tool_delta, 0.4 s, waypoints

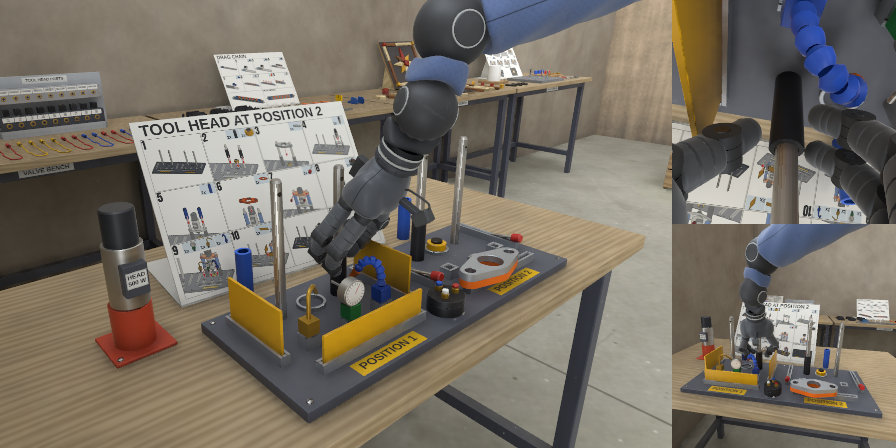R 9 327 724, -38 87 31, -62 0 -78, 33, tips 0 -28 176, 15 27 178, -15 27 178. Base. Camera 1213, 0 36 93, 100 0 0

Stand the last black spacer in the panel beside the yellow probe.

R501500500500500500499t500501500i500499500m500498500 B500500500
